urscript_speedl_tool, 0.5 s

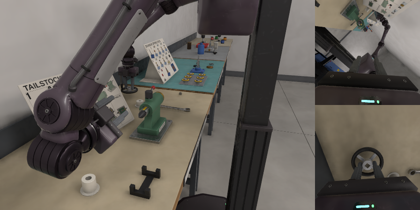R -169 429 1317, 0 100 0, 95 0 -32, 31. L -102 224 525, 33 0 94, -67 -71 23, 40. Base. Camera 494, 0 38 92, 100 0 0

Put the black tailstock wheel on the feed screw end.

speedl(in_tool([-0.016, 0.039, -0.046, -0.30, -0.13, 0.30]), a=5) # right
rq_move(255) # right
speedl(in_tool([0.000, 0.000, 0.000, 0.00, 0.00, 0.00]), a=5) # left
rq_move(163) # left
set_base([0.000, 0.000, 0.000])
